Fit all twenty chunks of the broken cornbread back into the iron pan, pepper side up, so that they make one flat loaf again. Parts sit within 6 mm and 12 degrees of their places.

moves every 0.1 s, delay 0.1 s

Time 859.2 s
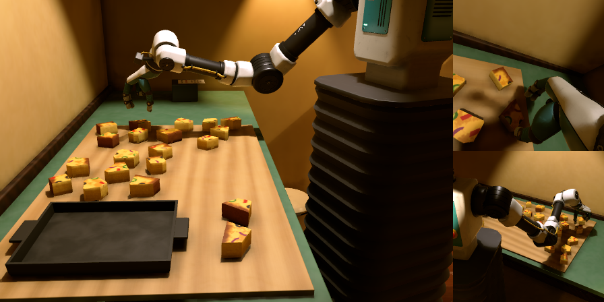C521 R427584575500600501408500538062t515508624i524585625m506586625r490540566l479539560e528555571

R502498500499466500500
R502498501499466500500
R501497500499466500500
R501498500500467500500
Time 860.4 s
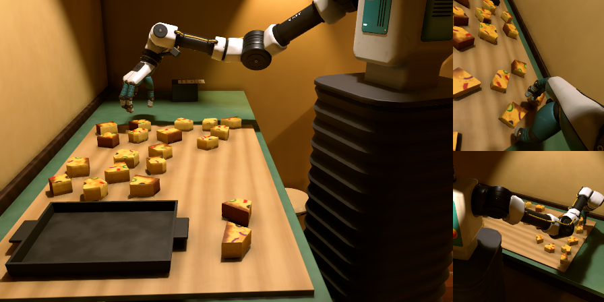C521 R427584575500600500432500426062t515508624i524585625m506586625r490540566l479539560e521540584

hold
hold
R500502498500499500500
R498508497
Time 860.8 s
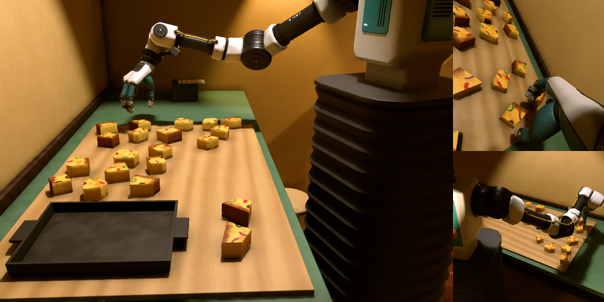C521 R427585575500600500433500426062t515508624i524585625m506586625r490540566l479539560e521540583

R499518497
R501524498
R502523499
R502515500501500501500
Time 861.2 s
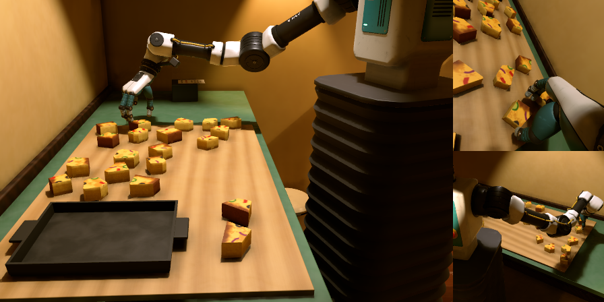C521 R427594575500600500433500426062t515508624i524585625m506586625r490540566l479539560e519541579

R502506499
hold
hold
Rt500505500i500495500m500495500
hold
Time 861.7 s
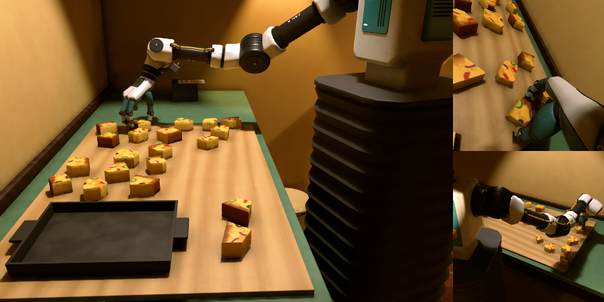C521 R427596575500600500433500426062t515508624i524585626m506585625r490540566l479539560e519542579

Rt500505500m500495500
Rt500504500i500495500m500495500
Rt500504500i500495500m500495500
Rt500504500i500495500m500495500
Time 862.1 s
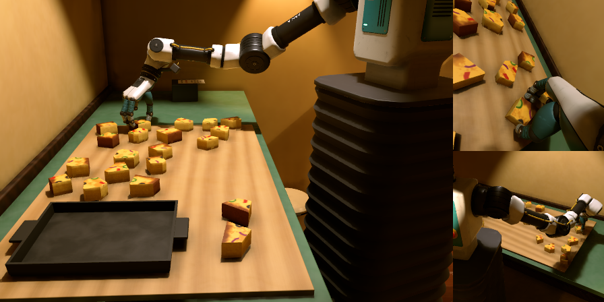C521 R427596575500600500433500426050t515514624i524579626m506579625r490540566l479539560e519542579

Rt500504500i500495500m500495500
Rt501500500i500499500m500499500
Rt500505499i500498499m500498499r500500499l500500499
Rt501510499i499497499m500497499r500500497l501500497
hold
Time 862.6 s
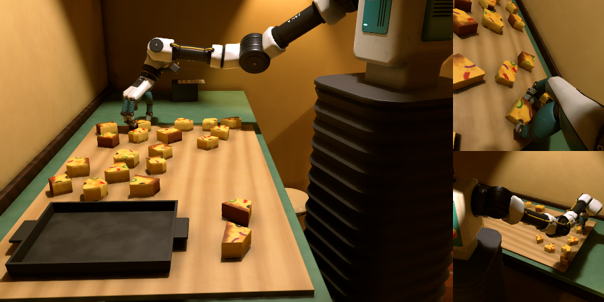C521 R427596575500600500433500426046t515515624i524576625m506576625r490540565l478539559e519542579

Ri499495500m500495499r500500497
Rr500500497l501500497
Rt500508499
R502497500r500500497
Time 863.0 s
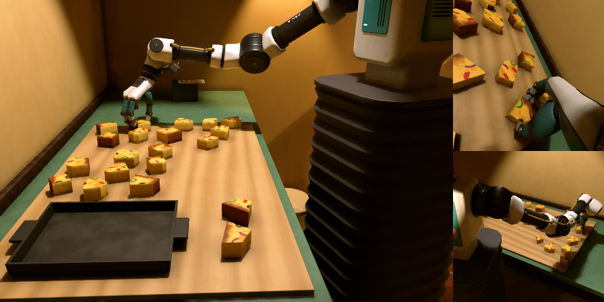C521 R427596575500600500433500426044t515516624i523576626m506576625r490540561l479539555e519542579

R502490500i500495499r500501497l500500498
R501481499
R501472499500502500500
R501469499499506500500t500509499r500501498l500501498
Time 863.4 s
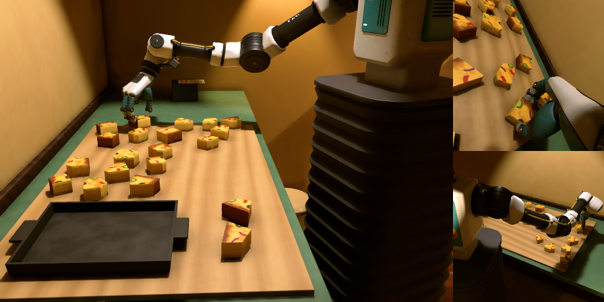C521 R427592575500600500433500426044t515516624i524575625m506575625r490540558l479539553e520541580

R500476498499514500500
R499488497500521500500
R498496496500526499500r499501499l500501499
R497498496500529500500
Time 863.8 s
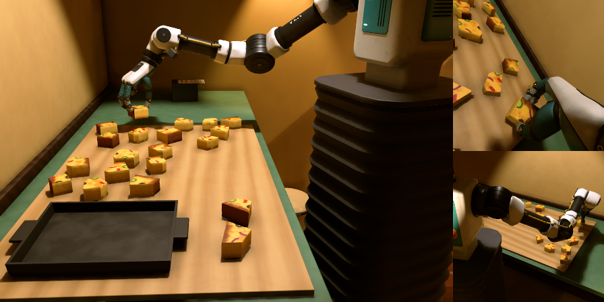C521 R426584574500600500414500448044t515516624i524575625m506575625r490541557l479540551e524544584

R496498496500530500500
R496498496500531500500t501509499r500502499l500501500
R496498496500530500500
R497498496500528500500
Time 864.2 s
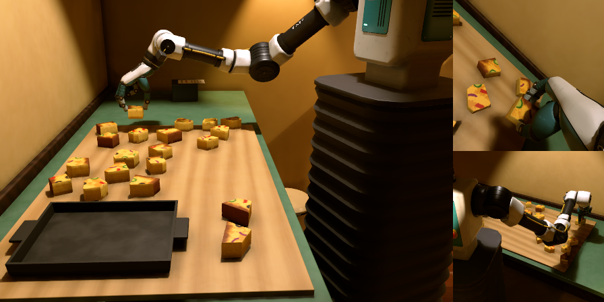C521 R424584573501600500401500485044t515516624i524575625m506575625r490543556l478542551e526549580

R498498497501521501500
R500499498501514500500
R501498499500507500500
hold
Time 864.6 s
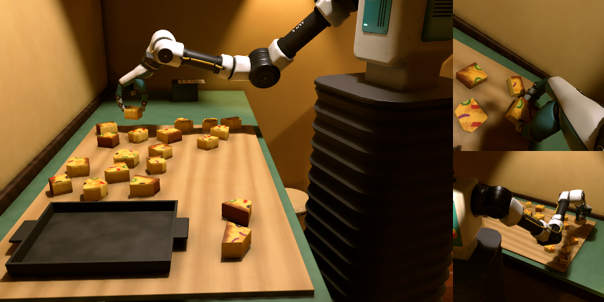C521 R423584572500600500401500513044t515516624i524575625m506575625r490543556l478542551e526552573

R501498500
R501498500501500500500
hold
hold
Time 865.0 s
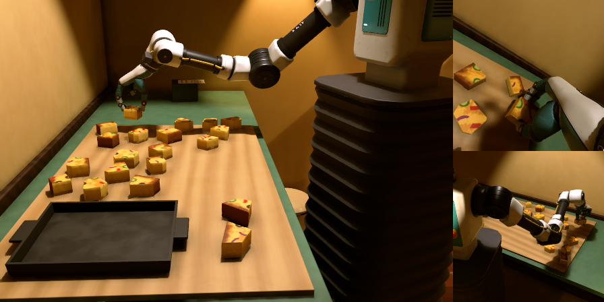C521 R422584572500600500401500513044t515516624i524575625m506575625r490543556l478542551e526552572

hold
B502504501
B505510502
B509518504
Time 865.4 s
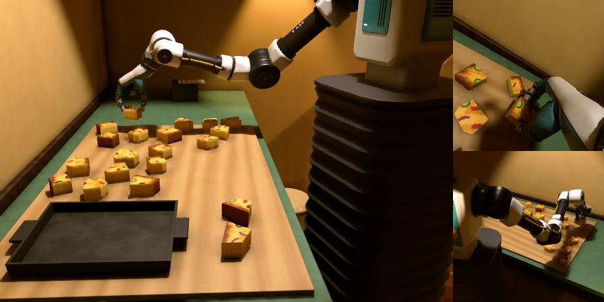C521 R422584571500600500401500513044t515516624i524575625m506575625r490543556l478542551e525552570

B512525506
B515533508
B518539510
B521545511
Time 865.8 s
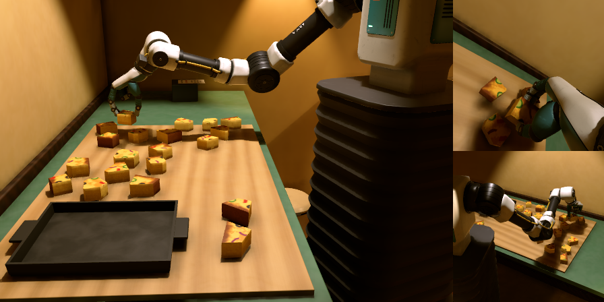C521 R420584551500600500401500511044t515516624i524575625m506575625r490543556l478542551e523553553

B523550512
B526555513
B527558514
B528561515
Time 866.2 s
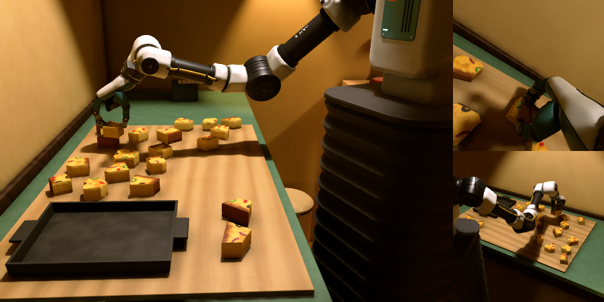C521 R418584523500600500400500507044t515516624i524575625m506575625r490543556l478542551e521552533

B529563515
B530564515
B530565516
B530564516
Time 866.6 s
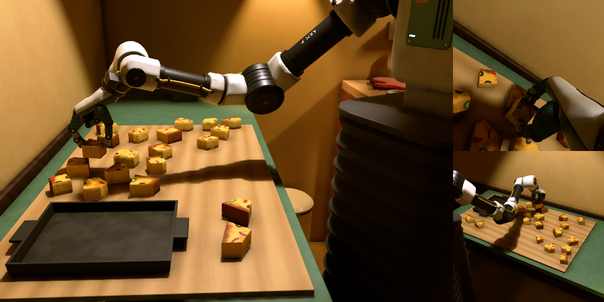C521 R416584479500600500400500502044t515516624i524575625m506575625r490543556l478542551e519552491

B530563515
B528561514
B526558514
B525553513
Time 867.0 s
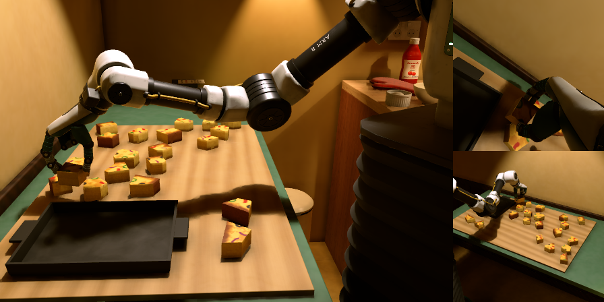C521 R416584447500600500400500498044t515516624i524575625m506575625r490543556l478542551e518552466

B522547512
B520542510
B517537509
B514529507
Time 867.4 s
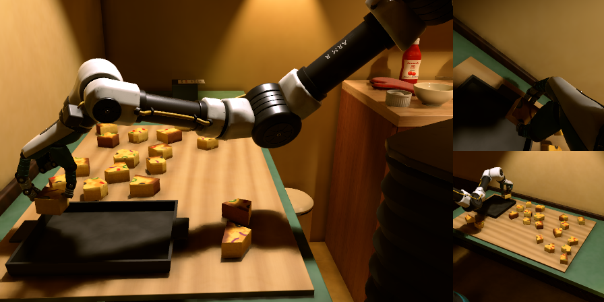C521 R418584416500600501400500495044t515516624i524575625m506575625r490543556l478542551e519552436

B511523506
R502498500 B507515503
B503508502
hold
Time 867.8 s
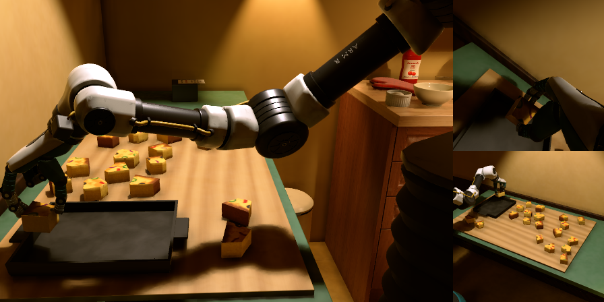C521 R419584406500600500400500493044t515516624i524575625m506575625r490543556l478542551e520552427

hold
hold
hold
hold
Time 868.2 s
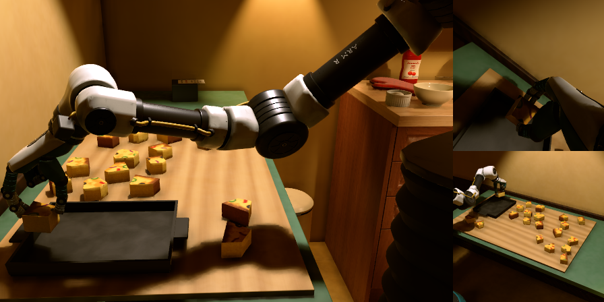C521 R419585406500600500400500493044t515516624i524575625m506575625r490543556l478542551e520552426

hold
hold
hold
hold
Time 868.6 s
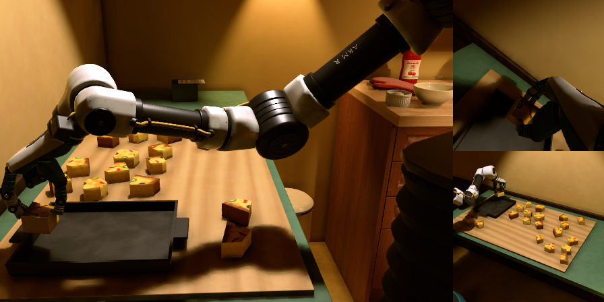C521 R419584406500600500400500493044t515516624i524575625m506575625r490543556l478542551e520552426

R500500501
R500501503501501501500
R500502503501502501500
R500503502
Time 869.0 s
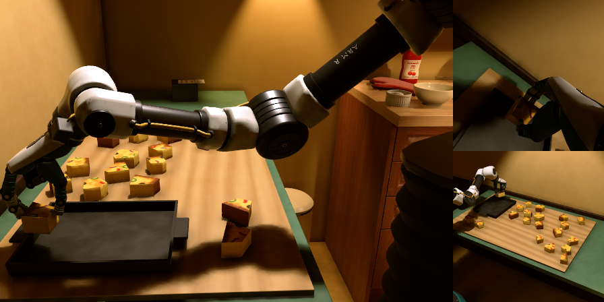C521 R418585407499600501400499494044t515516624i524575625m506575625r490543556l478542551e520552426

R500503501
R501504500
R502505500
R502507500
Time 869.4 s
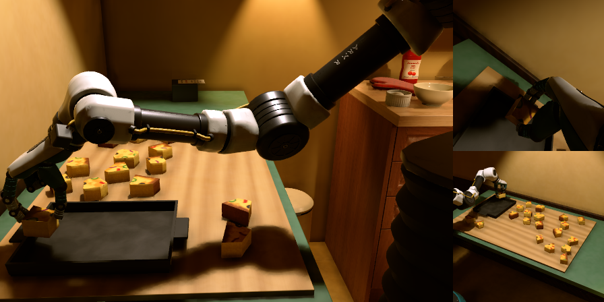C521 R418588407499600501400499495044t515516624i524575625m506575625r490543556l478542551e520553426

R501507500
R501506499
R501506499
R501506500
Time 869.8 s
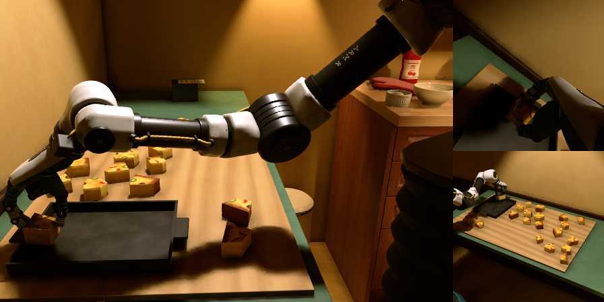C521 R418591407499600501400499495044t515516624i524575625m506575625r490543556l478542551e521553425

R501506500
R501504500
R501502500
R501501500
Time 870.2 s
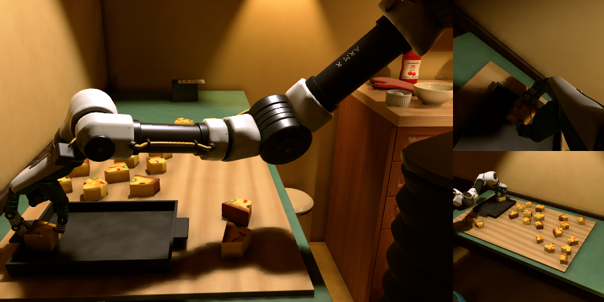C521 R418595407499600501400500495044t515516624i524575625m506575625r490543556l478542551e521554424

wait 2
R501498499t502509499i500497500m499496499
hold
Rt502507499i500498500m500497499
Rt500502500i500499500m500499500
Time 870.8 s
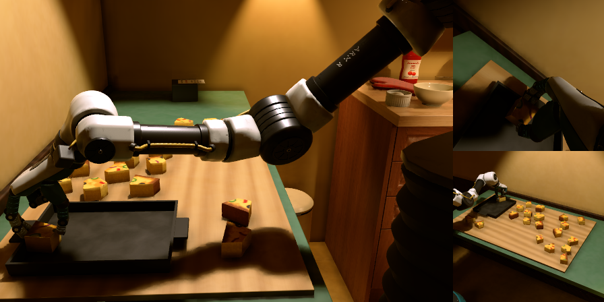C521 R418595407499600501400500495044t515516624i524575625m506575625r490543556l478542551e521554424

Rt500499500i500501500m501501500
Rt499497500i500503500m500504500
Rt500495500i500505500m500506500
Rt500489500i500511500m500511500r500498504l501498502
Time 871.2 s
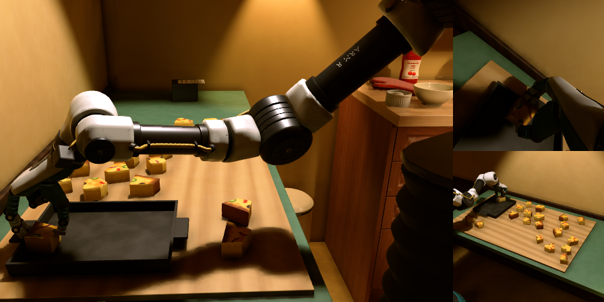C521 R417595407499600501400500495048t515514624i524576626m506576625r490543556l478542551e521554424

Rt500493500l500499503
R502498500t500496500r500498507l501498506
Rr500499504l500499504
hold
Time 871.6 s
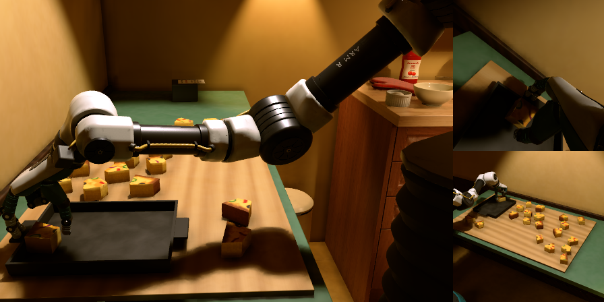C521 R417595407499600501400499495066t515505624i524587626m506587625r490541560l478540554e521554424

R501496500t500501500r500500502l500500502
R502487500r500500502
R502477501499501500500r500500502
R503473509499506500500r500500502l501500501
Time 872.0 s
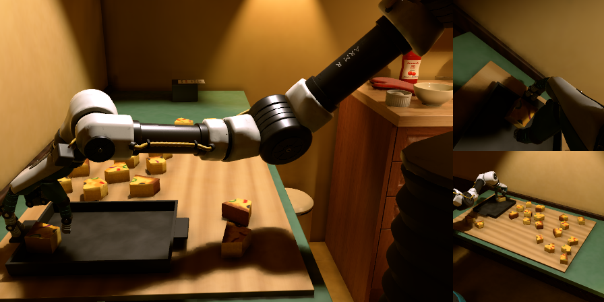C521 R418593407499600501400499495066t515506624i524587626m506587625r490541564l478539558e521554424

R504476519499513500500
R506485533499521500500l500500501
R507493544500528499500
R509497549500532499500r500499501
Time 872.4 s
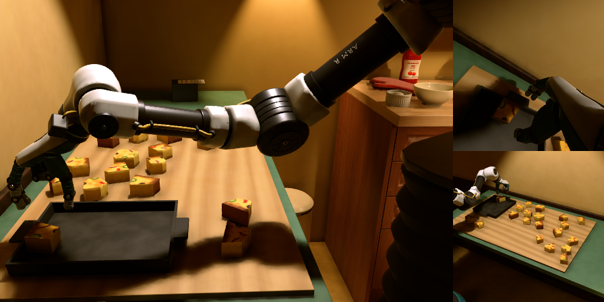C521 R419585418499600500402500518066t515506624i524587626m506587625r490541566l479539559e521552432

R509498550500533500500
R509499550500533500500
R508498549501533500500
R508498548501532500500
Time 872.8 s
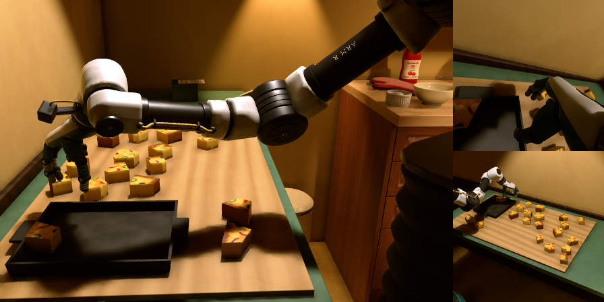C521 R422585437500600499418500557066t515506624i524587626m506587625r490540566l478540559e521550437

R508498546500530500500
R507498537500524500500
R505498524500516500500
R503498511501508500500
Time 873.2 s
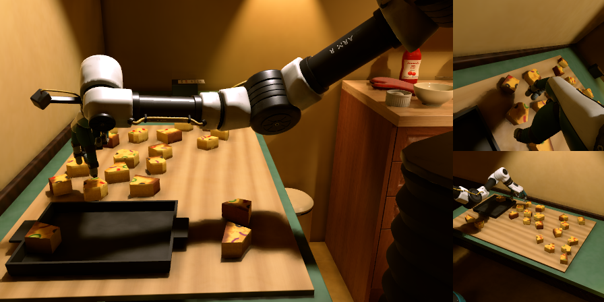C521 R424585457499600499452500588066t515506624i524587626m506587625r490540566l478540559e518545440

hold
hold
hold
hold
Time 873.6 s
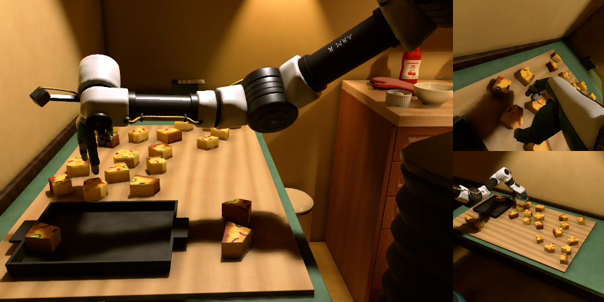C521 R425585459499600500456500590066t515506624i524587626m506587625r490540566l478540559e518545439

hold
R503500500500500499500i500501500m500501500
R504503501
R504510500
R503516500
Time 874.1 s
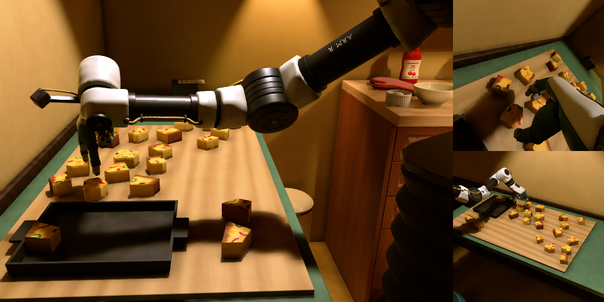C521 R425586459500600500456500590067t515506624i524588626m506588625r490540566l478540559e518545439

R502520499
R501520499
R501515500
R502508500
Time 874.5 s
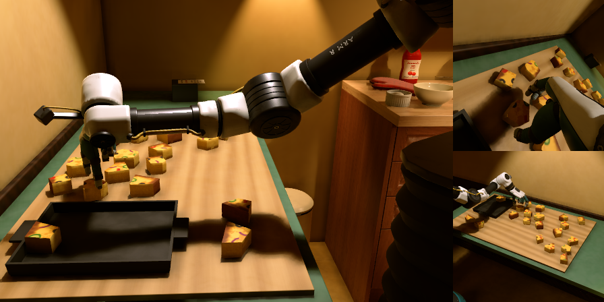C521 R425595459501600500456500590067t515506624i524588626m506588625r490540566l478540559e518547436

R502503499
hold
hold
hold
